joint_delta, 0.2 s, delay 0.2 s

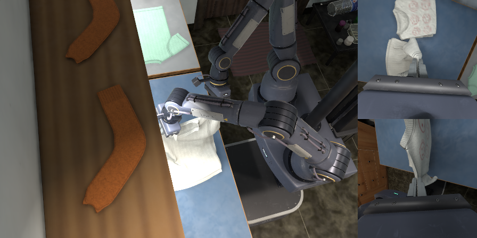R joints 16 11 21 129 2 35 -6, 344 -121 243, 8 44 -90, 16 -89 -42, 2. L joints -37 58 -7 66 -19 57 49, 566 -86 244, 22 -3 -98, 12 -99 6, 4. Torso joints 578. Base. Camera 724 431 1450, -17 -41 -90, -96 27 7

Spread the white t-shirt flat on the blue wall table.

R572537469507503459408498 L480582496434499497528496 B500500500
